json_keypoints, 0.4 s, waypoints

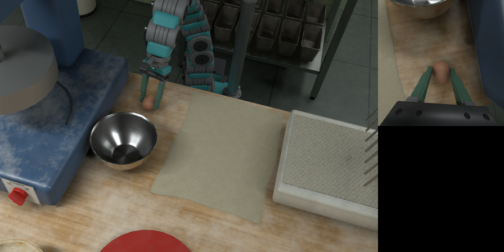R 502 -48 906, 30 -9 -95, -28 -96 0, 44. Camera 1330 274 1878, -62 -14 -77, -28 96 5
{"arm": {"points": [466.0, -37.9, 1019.7, 510.5, -17.8, 905.6, 492.8, -78.8, 905.7]}}

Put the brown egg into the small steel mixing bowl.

{"arm": {"points": [461.9, -37.6, 1039.0, 510.3, -20.7, 926.7, 494.2, -76.2, 926.3]}}
